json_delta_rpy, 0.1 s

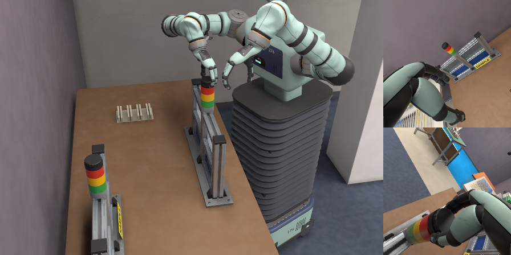R 458 65 381, 0 -1 -100, 9 100 -1, 43, tips 12 11 105, 18 66 106, 4 66 105. L 557 331 533, 1 6 -100, -99 14 0, 59, tips 10 -4 104, 18 -76 105, 4 -75 105. Base. Camera 1294 1134 1142, -47 -66 -58, -81 58 0

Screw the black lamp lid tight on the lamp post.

{"right": {"position": {"x": 0.3, "y": -0.6, "z": -0.1}, "rotation": {"roll": -0.2, "pitch": 0.1, "yaw": -10.9}, "grip": 0.33, "thumb": {"thumb_x": 0.9, "thumb_y": 2.0, "thumb_z": -0.3}, "index": {"index_x": -0.1, "index_y": -2.8, "index_z": -0.2}, "middle": {"middle_x": 0.2, "middle_y": -2.8, "middle_z": 0.0}}}
